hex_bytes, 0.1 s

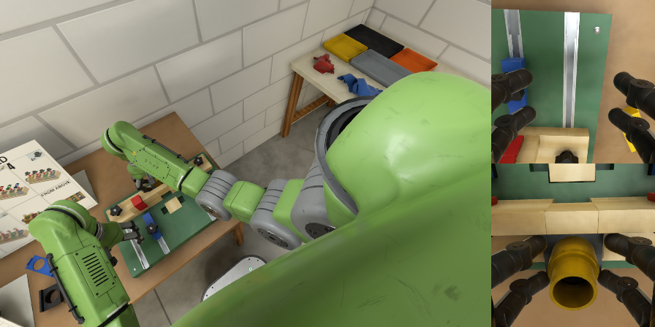R -326 710 343, 0 100 1, -79 0 -61, 47, tips 18 -29 146, 18 34 147, -18 30 147, -18 -29 146. L -369 686 112, 0 100 0, -79 0 -62, 67, tips 18 41 146, 18 -42 147, -18 -42 146, -18 41 146. Base. Camera 817, 0 86 50, 100 0 0

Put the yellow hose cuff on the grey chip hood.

8157F074A800800800A718008008008008008008008008008008008007FC80280280080080076E800800800800800800800800800800800800800800800
